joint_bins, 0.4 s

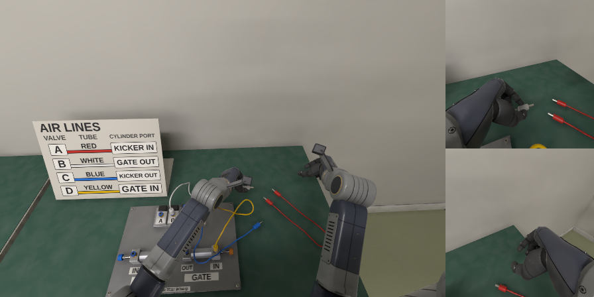R joints -12 6 33 113 5 -69 40, 501 -300 152, 44 37 -82, 64 -76 0, 14, tips 15 26 124, 15 67 126, 6 44 74, -10 40 66, -21 39 59. L joints -20 15 -15 85 3 -49 46, 497 -103 67, 3 -54 -84, -100 0 -4, 2, tips 15 -35 124, 16 -59 126, 7 -44 66, -10 -42 59, -22 -41 53. Torso joints 685. Base. Camera 112 -5 695, 68 -3 -74, -5 -100 0

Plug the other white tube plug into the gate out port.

128 128 128 128 128 128 128 38 128 128 128 128 128 128 128 128 128 128 128 128 128 128 128 142 139 125 153 134 100 77 0 128 128 128 128 128 128 128 128 128 128 128 128 129 129 129 128 128 128 128
